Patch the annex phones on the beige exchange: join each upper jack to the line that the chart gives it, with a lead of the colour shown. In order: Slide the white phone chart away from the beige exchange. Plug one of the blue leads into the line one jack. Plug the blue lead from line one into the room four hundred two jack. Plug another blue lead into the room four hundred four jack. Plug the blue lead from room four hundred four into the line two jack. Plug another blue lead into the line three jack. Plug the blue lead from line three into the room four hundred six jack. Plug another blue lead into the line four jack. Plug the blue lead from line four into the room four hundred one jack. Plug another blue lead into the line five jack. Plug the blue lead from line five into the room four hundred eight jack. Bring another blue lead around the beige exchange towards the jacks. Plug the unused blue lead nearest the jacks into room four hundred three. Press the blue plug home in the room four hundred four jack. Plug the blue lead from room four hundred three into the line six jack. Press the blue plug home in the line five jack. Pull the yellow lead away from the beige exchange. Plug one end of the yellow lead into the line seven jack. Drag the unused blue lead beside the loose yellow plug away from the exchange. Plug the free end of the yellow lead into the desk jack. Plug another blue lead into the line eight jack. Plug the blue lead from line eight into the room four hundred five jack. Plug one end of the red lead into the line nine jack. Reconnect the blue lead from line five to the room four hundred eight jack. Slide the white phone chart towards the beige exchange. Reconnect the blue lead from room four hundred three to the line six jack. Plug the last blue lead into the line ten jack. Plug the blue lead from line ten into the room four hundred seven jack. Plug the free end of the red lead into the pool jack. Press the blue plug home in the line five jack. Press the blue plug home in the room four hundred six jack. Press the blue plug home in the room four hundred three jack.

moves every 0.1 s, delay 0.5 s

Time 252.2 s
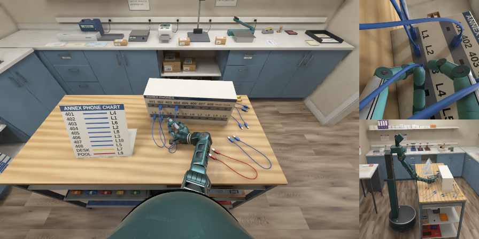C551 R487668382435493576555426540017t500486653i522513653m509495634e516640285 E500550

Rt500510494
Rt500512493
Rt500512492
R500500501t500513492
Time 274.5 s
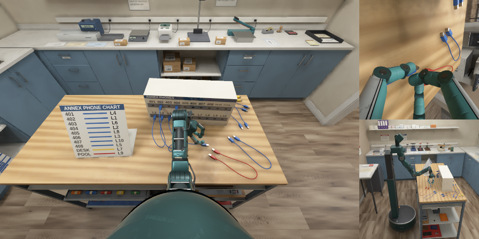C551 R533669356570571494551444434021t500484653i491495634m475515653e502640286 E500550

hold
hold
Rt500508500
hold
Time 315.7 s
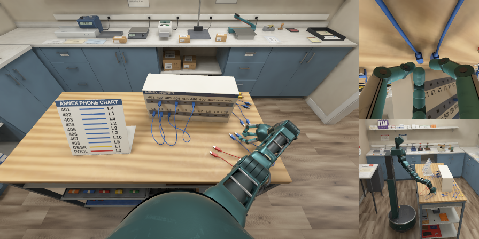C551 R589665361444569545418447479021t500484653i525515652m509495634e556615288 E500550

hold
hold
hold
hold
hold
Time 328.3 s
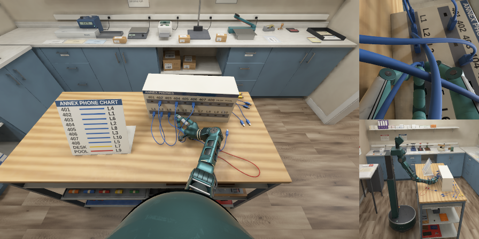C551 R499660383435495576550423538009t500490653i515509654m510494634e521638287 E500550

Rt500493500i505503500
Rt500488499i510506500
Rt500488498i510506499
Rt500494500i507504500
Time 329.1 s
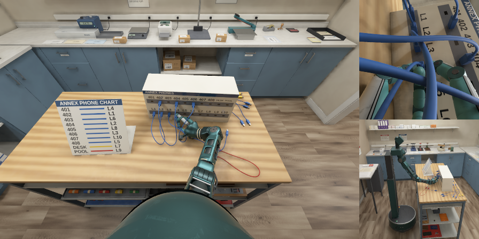C551 R499660385435495576550423538016t500484652i519511654m510494634e521637288 E500550

hold
hold
R499500496
R498499492i499500500
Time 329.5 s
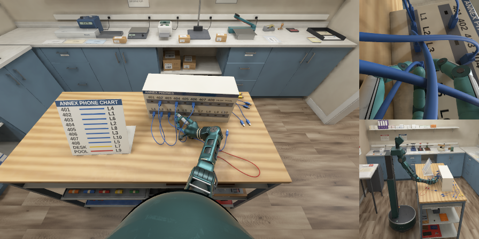C551 R499660385435495576551423538021t500481652i523513654m510494634e521637288 E500550

R497499490
R497499491
Rt500501500i501500499
hold
Rt500502500
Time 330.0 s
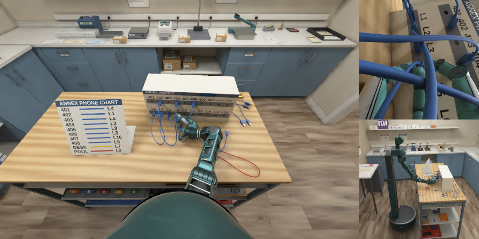C551 R499660384435495576551423538018t500484652i521512654m510494634e521637287 E500550

Rt500501500i501501499
hold
hold
hold
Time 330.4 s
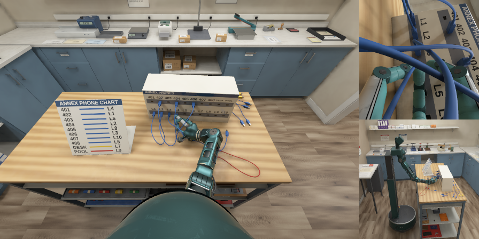C551 R498659381435495576550423539016t500484652i520512654m509495635e520640283 E500550

hold
R500500499
hold
Rt500506500i491495500
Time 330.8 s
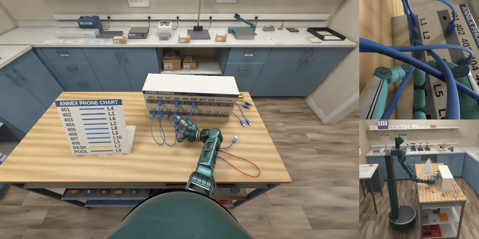C551 R498659381435495576551423538016t500486652i521512653m509495634e520640283 E500550

Ri488493498
Ri487493497
Ri486492495
Rt500503499i486492494
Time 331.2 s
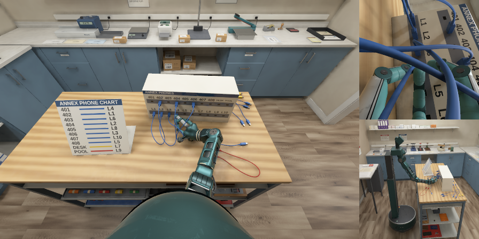C551 R498659381435495576551423538017t500486652i522512652m509495634e520640283 E500550

Rt500505499i486492494
Rt500507498
Rt500510496
Rt500511494
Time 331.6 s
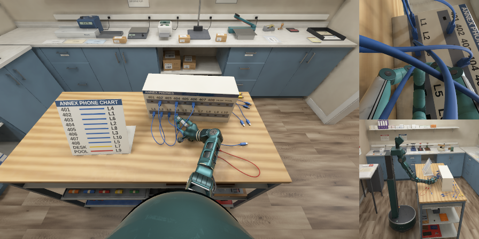C551 R498659381435495576551423538006t500490653i512507652m509495634e520640283 E500550

Rt500512493
hold
hold
R499500503
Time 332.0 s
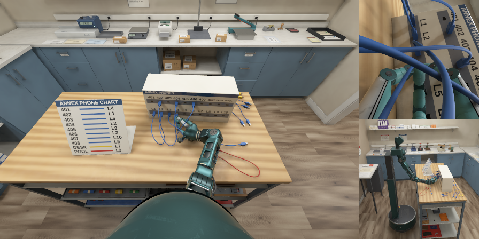C551 R498659381435495576550423538004t500490654i509505652m509495634e520640283 E500550

R500500505
R500499507
R500499509
R500500510t500501499
R501501510t500502498
R502501509t500504498
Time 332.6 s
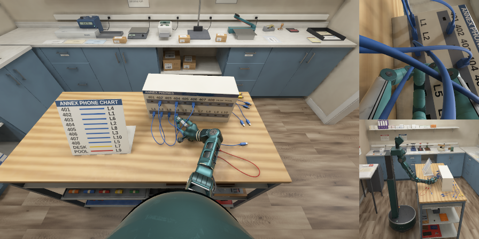C551 R498659381435495576550423538004t500491653i509505652m509495634e520640284 E500550

R502501508t500507497
R501501508t500510496
Rt500512495
hold
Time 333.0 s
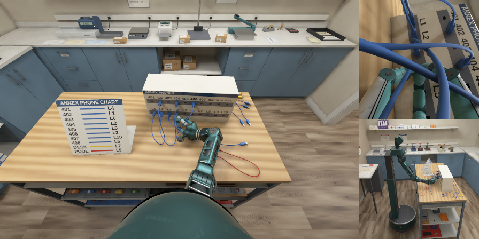C551 R498659383434495575550423539005t500489653i509505652m509495634e520639286 E500550

hold
R499500506
R498500504
R498500501
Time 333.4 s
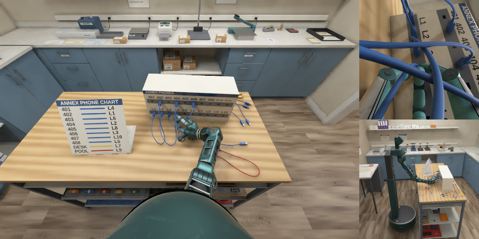C551 R498659384434495575550423538005t500490653i509505652m509495634e521638288 E500550

R498500499
R498500499
R498500499
hold
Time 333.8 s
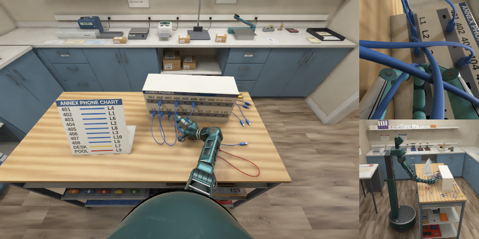C551 R498659383434495575550423538004t500490653i509505652m509495634e520638287 E500550

hold
hold
Rt500488500i509505500
Rt500489498i509505499
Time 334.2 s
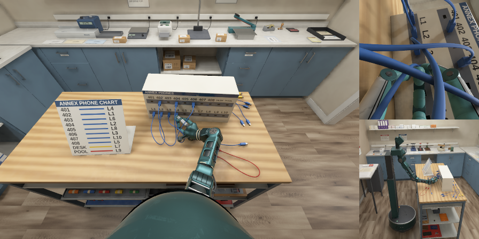C551 R498659382435495576551423538004t500491653i509505652m509495634e520639284 E500550

Rt500489497
Rt500496499i509505499
Rt500502501i509505501
Rt500504502i506504501
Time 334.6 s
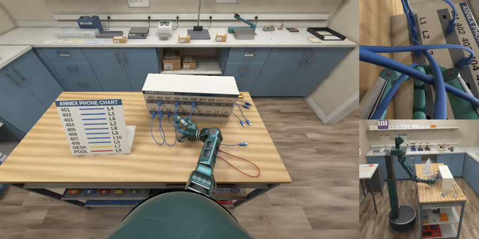C551 R498659382435495576551423538004t500490653i509505652m509495634e520639284 E500550

Rt500504501
hold
Ri500500501
Rt500501500
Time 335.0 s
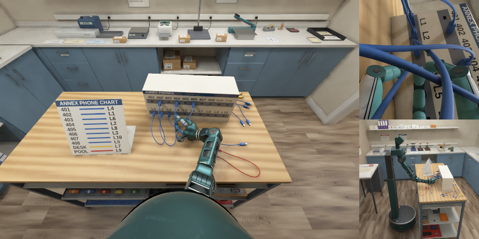C551 R498659382435495576551423538020t500479651i519511651m509495634e520639284 E500550

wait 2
R504499498
R509499496
R516498494
R523496493
R530495492
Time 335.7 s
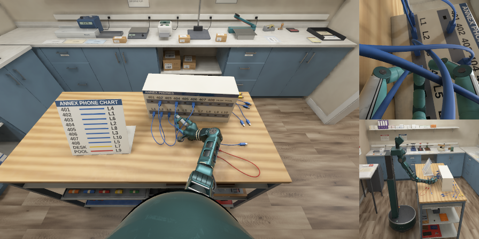C551 R498659382435495576551423538020t500484652i524514653m509495634e520639284 E500550

R534495492
R538495492
R542495492
R543494492
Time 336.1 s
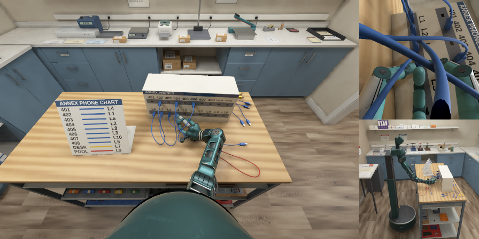C551 R503659380435495576551423538019t500484652i524514653m509495634e521639284 E500550

R542492492
R538488493
R531486493
R518490495
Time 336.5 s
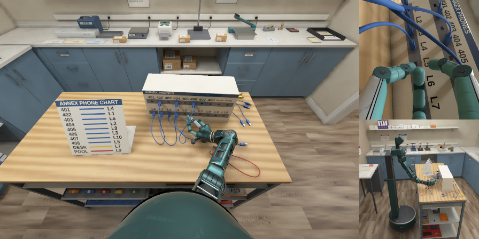C551 R517656377435495576551423538019t500484652i524514653m509495634e528637284 E500550

R506496498
hold
hold
hold
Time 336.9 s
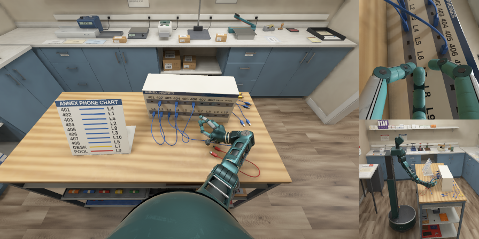C551 R534653374435495576551423538019t500484652i524514653m509495634e538631287 E500550

Rm493504509
Rm484509513
Rm484509512
Rm485508508
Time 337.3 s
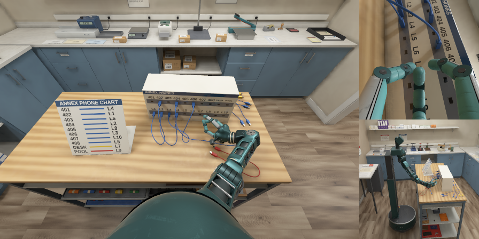C551 R537651373435495576550423538019t500484652i524514653m509495634e541629287 E500550

Rm486508506
Rm486508504
Rm486508503
hold
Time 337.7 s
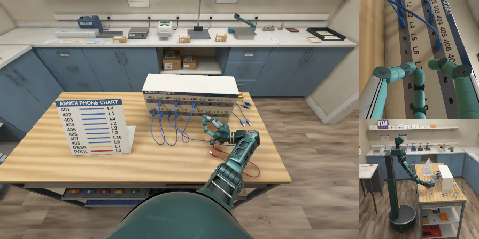C551 R537651373435495576551423538013t500484652i524514653m499500644e541629287 E500550

hold
hold
hold
Ri491495501
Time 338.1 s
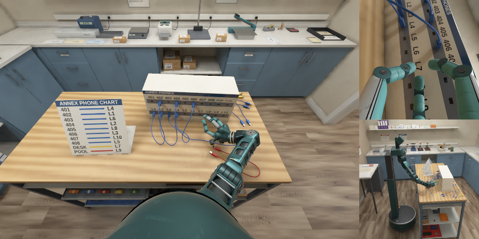C551 R537651373435495576551423538026t500484653i524514653m482510651e541629287 E500550

Ri482490491
Ri482489491
Ri483490489
Ri485491489
Ri486492489
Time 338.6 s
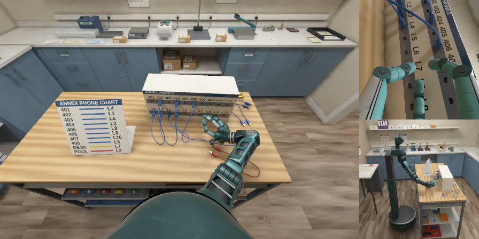C551 R537651373435495576551423538031t500484653i524514653m475514652e541629287 E500550

hold
hold
hold
R502499500497502500500
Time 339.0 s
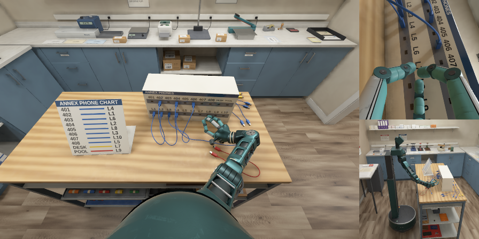C551 R537651373435495576551423538015t500484653i502501643m475514652e541629287 E500550

R506499501494504500500
R510499501490506499500
R513500501487507499500
R514500500485509499500
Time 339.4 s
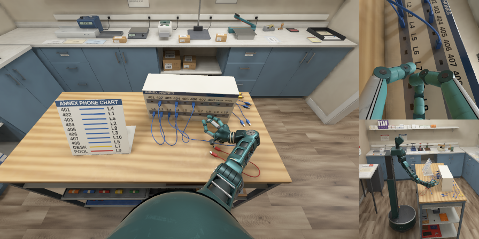C551 R537651373435495576551423538020t500484652i491495634m475514652e541629287 E500550

R515500500485510499500
R514501500486510498500
R513502500486510498500
R513503500487511498500
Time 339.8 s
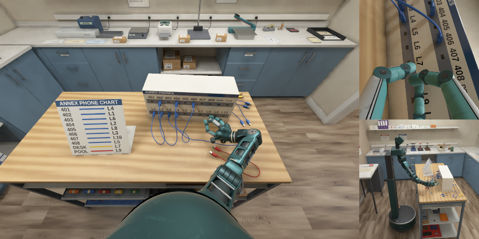C551 R540651374440504580552426543020t500484652i491495634m475514652e541630286 E500550

R513503500487511497500
R512503500488511497500
R511501500488512497500
R511502499489513497500
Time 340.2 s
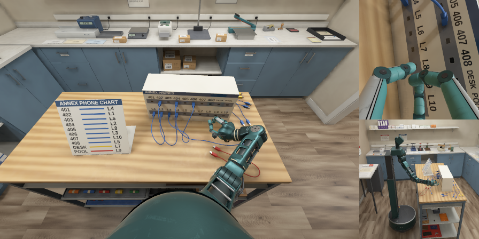C551 R546652374452523585557435550020t500484652i491495634m475514652e541631285 E500550

R511501499489513496500
R511501499490513496500
R511499499491514496500
R511500499491515496500
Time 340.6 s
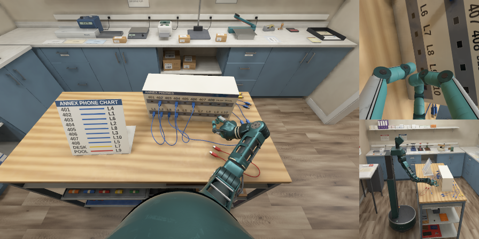C551 R552653374467540585563442552020t500484652i491495634m475514652e540631285 E500550

R510499499492515496500
R510499498493515496500
R510499497493516496500
R509498497494516496500
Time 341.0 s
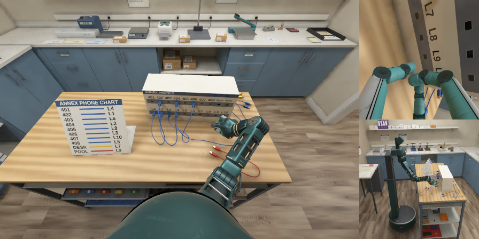C551 R557654373485554583569446547020t500484652i491495634m475514652e538632285 E500550

R509498496495516497500
R509498496496516497500
R509498495496517497500
R509498495497517497500
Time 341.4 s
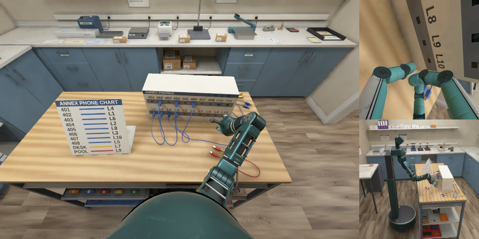C551 R562654373507563577576447538020t500484652i491495634m475514652e536633286 E500550

R509498495497517498500
R509499494498517498500
R509500494499517498500
R508501493499517498500
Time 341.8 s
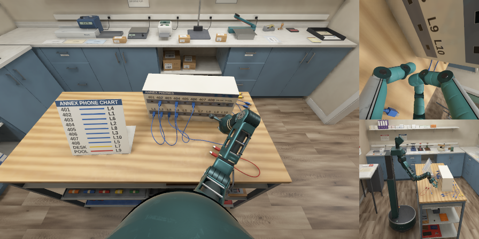C551 R567654371527568568580445523020t500484652i491495634m475514652e533634286 E500550

R508501492499518499500
R508502492500518499500
R507503492500517499500
R507504491501517499500
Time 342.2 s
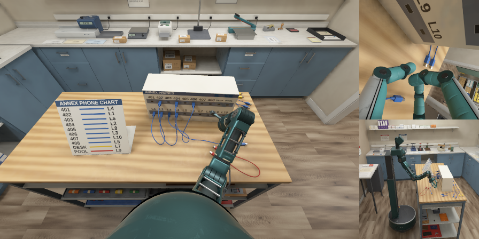C551 R571653368544569557582443505020t500484652i491495634m475514652e530634287 E500550

R507505490501518499500
R507506489501518500500
R506506489501517500500
R507508489502517500500
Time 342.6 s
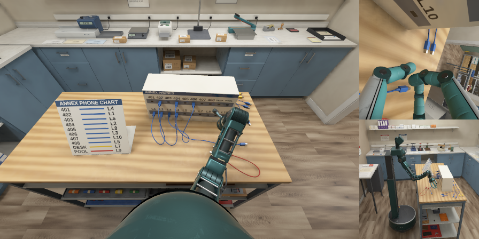C551 R575654365558569543580442485020t500484652i491495634m475514652e528635286 E500550

R506509489502517500500
R506510489502517500500
R505511488503517499500
R505512488503517499500
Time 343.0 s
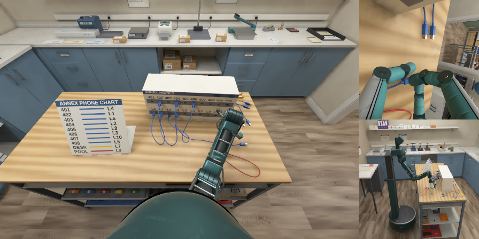C551 R578656360568568528573442464020t500484652i491495634m475514652e525637286 E500550

R505512488503516499500
R504509491503513500500
R503507494502508500500
hold
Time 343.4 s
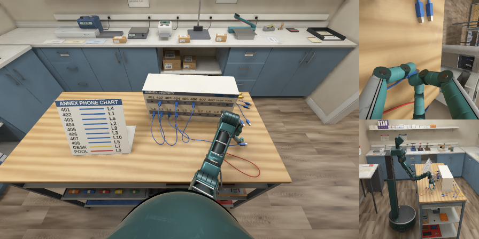C551 R581660355573567513562443446020t500484652i491495634m475514652e524638285 E500550

R500501499500501499500
hold
hold
Rt500507500
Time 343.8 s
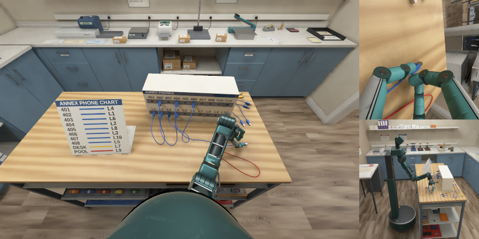C551 R583664350574567500549446432020t500484652i491495634m475514652e522639283 E500550

hold
Rt500506500
hold
hold
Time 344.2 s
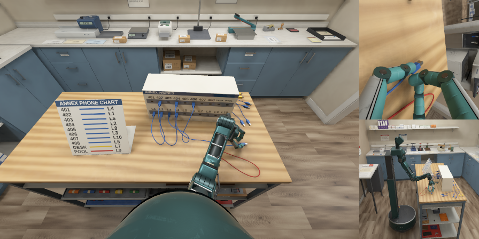C551 R583665350575566499547445431020t500484652i491495634m475514652e522640283 E500550

hold
hold
hold
hold
R502501501
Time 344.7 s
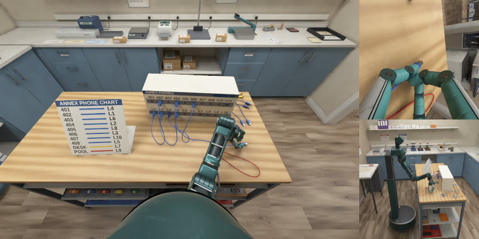C551 R583665350575566499547445431016t500491653i491495634m475514652e522640283 E500550

R504502502
R504505502
R503507501
R501509500
R500509500
R499507500
R500504500
R500503500
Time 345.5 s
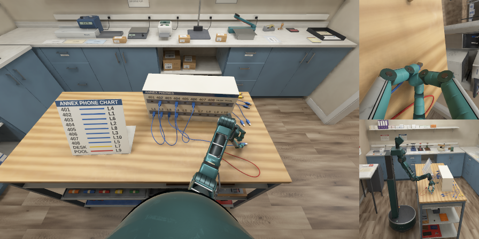C551 R584666351575566499547445431016t500491653i491495634m475514652e522639283 E500550

R500502499
hold
R500500499
hold
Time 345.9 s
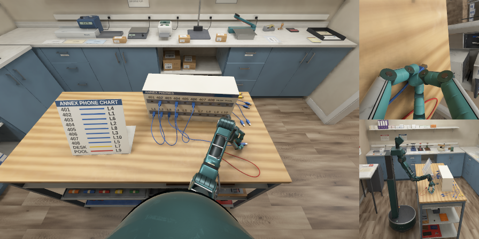C551 R585669351575566499547445431016t500491653i491495634m475514652e522640282 E500550

hold
Rm509495500
Rm511494499
Rm512493499
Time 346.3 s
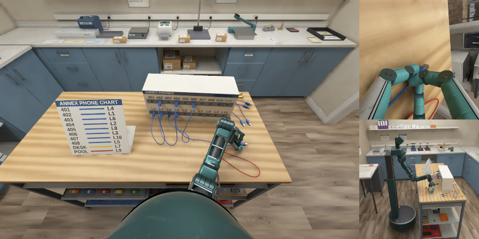C551 R585670350575566499547445431016t500491653i491495634m475514652e522640282 E500550

Rm513493497
Rt500502499m513492496
Rt500504498m514492495
Rt500506496
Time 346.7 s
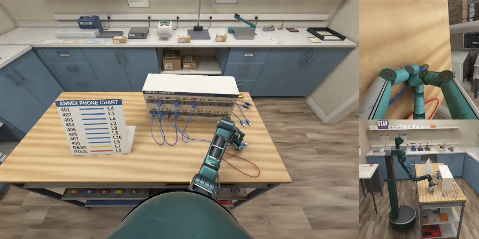C551 R585670350575566499547445431013t500491653i491495634m479512653e522640282 E500550

Rt500509495
Rt500511494
Rt500513493
hold
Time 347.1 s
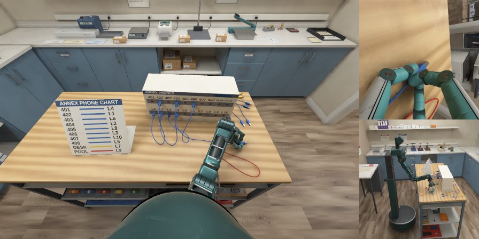C551 R585670350575566499547445431010t500489654i491495634m485509654e522640282 E500550

hold
hold
R500498500
R499497500
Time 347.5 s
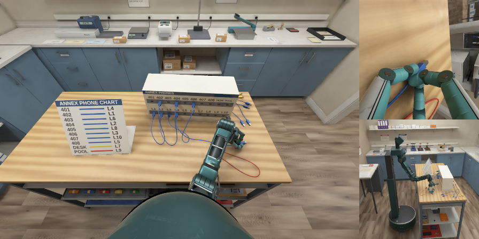C551 R585670350575566499547445431009t500490653i491495634m484509654e522640282 E500550

R497493500
R496491500
hold
R499498500
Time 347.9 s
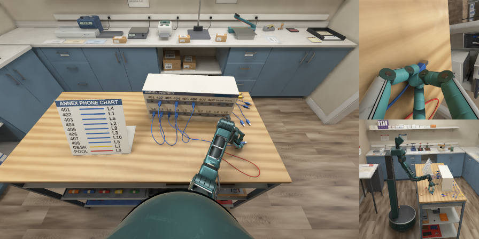C551 R585670350575566499547445431009t500491652i491495633m484509655e522640282 E500550

hold
hold
R495494500
R489487501
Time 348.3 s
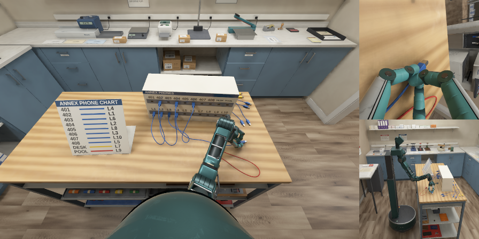C551 R584667350575566499547445431009t500491652i491495633m484509655e522640282 E500550

R482481504502498501500
R477478509504495501500
R475481516507492501500
R475486521510489501500
R475487522511488502500
R474485521512487502500
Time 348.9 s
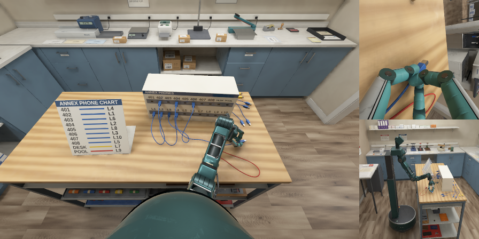C551 R581665350575566499547445431009t500491652i491495633m484509655e521640282 E500550

R472481520512487502500
R471481519512488502500
R470480518512488502500
R470479516512488502500
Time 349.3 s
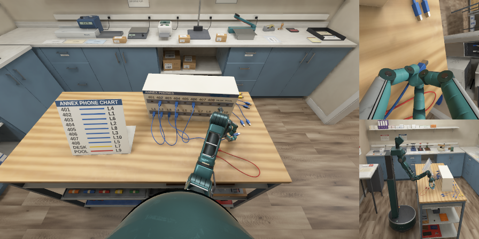C551 R572657357573567513556453432009t500491652i491495633m484509655e518641282 E500550

R471477512513488502500
R471477509513488502500
R470477507512488503500
R469478505512488503500
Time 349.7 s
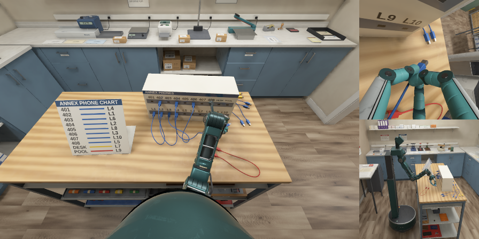C551 R560650366567565537569466436009t500491652i491495633m484509655e516642280 E500550

R469479503511488503500
R468479501511488504500
R467479501511488506500
R466483501510487507500
